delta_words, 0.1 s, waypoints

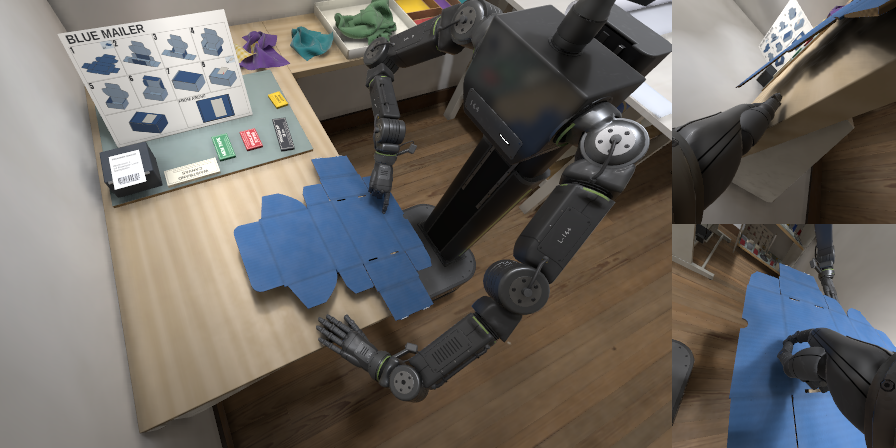R 214 816 556, 1 100 -1, -9 -1 -100, 0, tips 28 66 79, 24 93 102, 4 34 53, -9 32 50, -19 31 46. L 103 855 137, -31 92 23, 74 38 -56, 24, tips 46 -87 62, 22 -118 85, 4 -129 86, -15 -122 82, -33 -103 72. Base. Camera 1597, 8 87 48, 100 -9 0

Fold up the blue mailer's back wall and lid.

R left 1 down 1 tipaway 0t500501499i500499500m500500501r500499501l500500501 L left 3 down 1 away 2 tipaway 0 close 1t500499499i501498497m500500500r500501501l500500500 B500500501
